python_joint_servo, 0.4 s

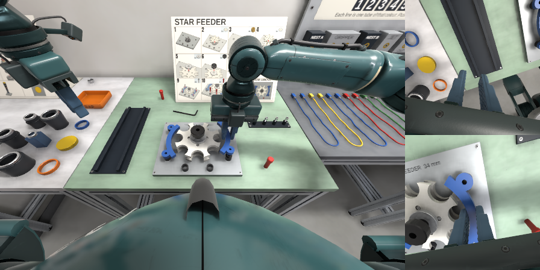R joints 95 31 -87 114 96 -92 83, 384 -74 59, 1 2 -100, 0 -100 -2, 13. L joints 115 66 -90 115 110 -106 17, 373 290 161, -1 -1 -100, -57 -82 1, 22. Torso joints 246. Base. Head 0 49. Camera 108 0 371, 66 0 -75, 0 -100 0
right.servo_j([1.666, 0.546, -1.525, 1.985, 1.675, -1.602, 1.448])
right.gripper.move(0.013)
left.servo_j([2.005, 1.153, -1.579, 2.006, 1.914, -1.845, 0.295])
left.gripper.move(0.022)
torso.move(0.246)
base.move(0.000, 0.000, 0.000)
head.move(0.001, 0.850)

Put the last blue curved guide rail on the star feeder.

right.servo_j([1.648, 0.550, -1.536, 1.998, 1.653, -1.588, 1.453])
right.gripper.move(0.007)
head.move(-0.001, 0.848)
